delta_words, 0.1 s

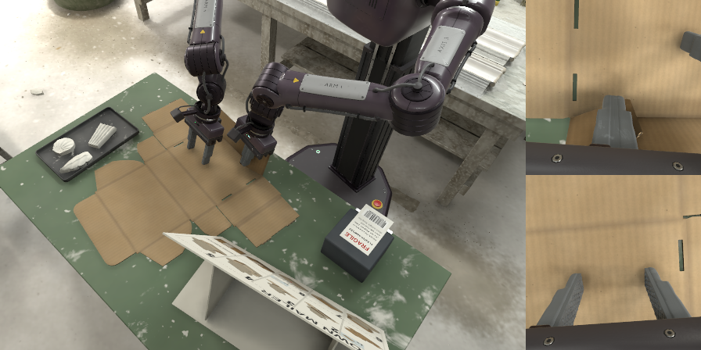R -159 853 707, -24 95 -20, -64 0 77, 62. L -25 825 657, -25 97 -5, -61 -12 78, 0. Base. Camera 1690, 2 80 59, 100 -3 0

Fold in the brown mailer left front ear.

R down 12 away 1 tipaway 0 open 1 L right 1 tipaway 0 open 1 B500500500
